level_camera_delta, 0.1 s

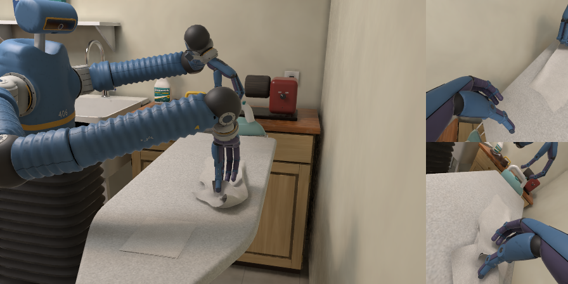R 27 380 912, -1 100 -5, 22 5 97, 60, tips 15 4 143, 23 79 142, 6 79 142, -11 79 138. L 36 245 1283, -1 100 1, -97 -2 24, 50, tips 15 -9 144, 23 -74 142, 6 -74 142, -11 -74 137. Camera 1294, 0 29 96, 100 -2 0

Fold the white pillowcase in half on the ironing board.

R500482500500500500499t500500500i500500500m500499499r500500501 L500500500500500500501t500501500i500500500
